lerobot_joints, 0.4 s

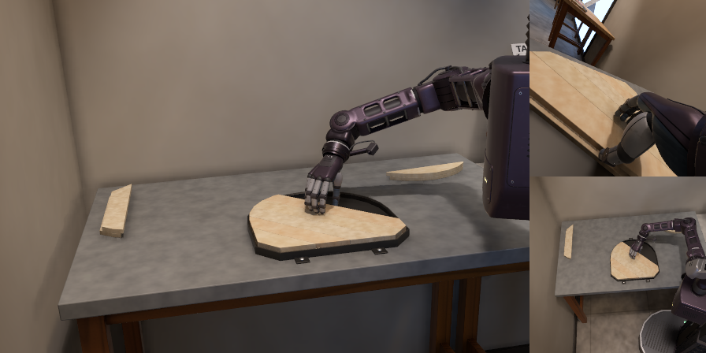R joints 61 74 -81 87 134 -57 -83, 434 -302 34, 2 18 -98, 29 94 18, 56, tips 12 5 104, 17 73 105, 3 74 106, -11 74 102, -23 75 92. Torso joints 658. Base. Camera 187 912 527, 29 -90 -32, -95 -29 -5
{"j1.pos": 61.4, "j2.pos": 74.4, "j3.pos": -80.9, "j4.pos": 86.6, "j5.pos": 133.8, "j6.pos": -57.2, "j7.pos": -82.9, "grip.pos": 70, "thumb_x.pos": 12.4, "thumb_y.pos": 4.7, "thumb_z.pos": 104.2, "index_x.pos": 17.4, "index_y.pos": 73.2, "index_z.pos": 105.5, "middle_x.pos": 3.4, "middle_y.pos": 73.7, "middle_z.pos": 105.6, "ring_x.pos": -10.9, "ring_y.pos": 73.6, "ring_z.pos": 102.4, "little_x.pos": -23.2, "little_y.pos": 74.8, "little_z.pos": 91.8, "t1.pos": 658.2, "forward.pos": 0.0, "left.pos": 0.0, "turn_left.pos": 0.0}

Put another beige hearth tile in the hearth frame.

{"j1.pos": 61.5, "j2.pos": 74.3, "j3.pos": -80.9, "j4.pos": 87.1, "j5.pos": 133.6, "j6.pos": -57.0, "j7.pos": -82.4, "grip.pos": 56, "thumb_x.pos": 13.2, "thumb_y.pos": 9.0, "thumb_z.pos": 105.1, "index_x.pos": 17.4, "index_y.pos": 76.3, "index_z.pos": 105.5, "middle_x.pos": 3.3, "middle_y.pos": 76.7, "middle_z.pos": 105.6, "ring_x.pos": -10.9, "ring_y.pos": 76.1, "ring_z.pos": 102.4, "little_x.pos": -23.2, "little_y.pos": 77.3, "little_z.pos": 90.8, "t1.pos": 658.2, "forward.pos": 0.0, "left.pos": 0.0, "turn_left.pos": 0.0}
